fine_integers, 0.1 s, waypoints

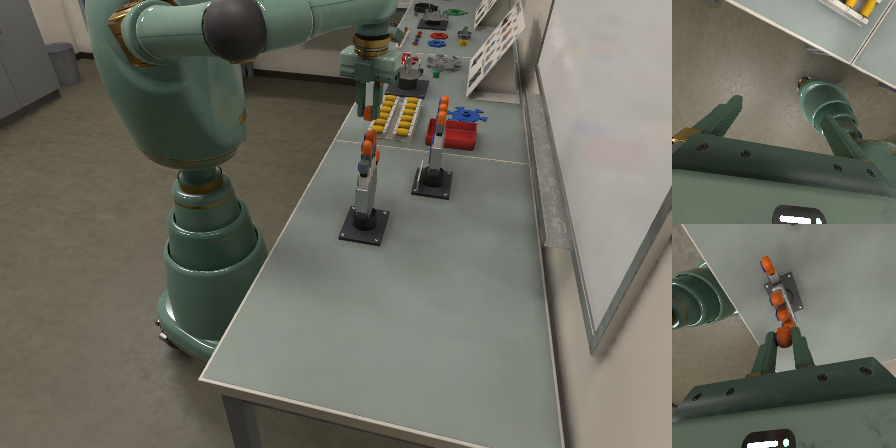R 481 -222 299, 1 0 -100, 94 -34 1, 21. L 293 438 304, 0 0 -100, 0 -100 0, 110. Base. Camera 491 -1131 711, -7 79 -61, 100 8 0
48131,-22174,29861,25644,18062,53,2136,29258,43780,30395,31400,-15,-46,11000,0,0,0

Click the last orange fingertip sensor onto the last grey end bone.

47807,-24944,28516,24372,19754,57,31,29244,43691,30461,31413,-13,-1,11000,-7,7,-12
